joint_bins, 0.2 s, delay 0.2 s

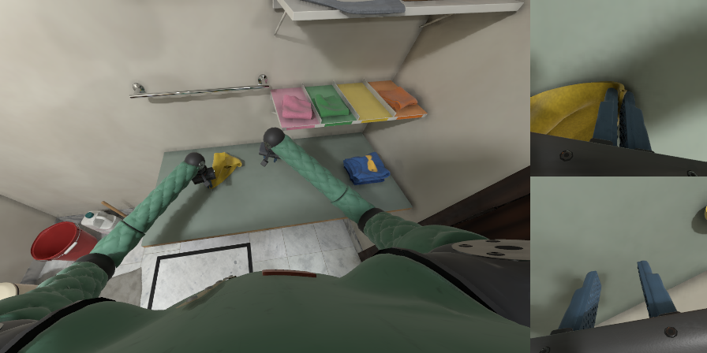R joints 24 25 -38 111 24 -98 63, 719 -126 914, 31 0 -95, 33 94 11, 40. L joints 23 33 -41 97 41 -91 47, 696 214 774, 1 -6 -100, -17 98 -6, 5. Torso joints 854. Base. Head -9 54. Camera 133 -11 1603, 57 -9 -82, -15 -99 0

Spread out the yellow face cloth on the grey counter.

128 128 128 128 128 128 128 93 125 134 127 141 128 124 126 9 128 128 128 128 128 128
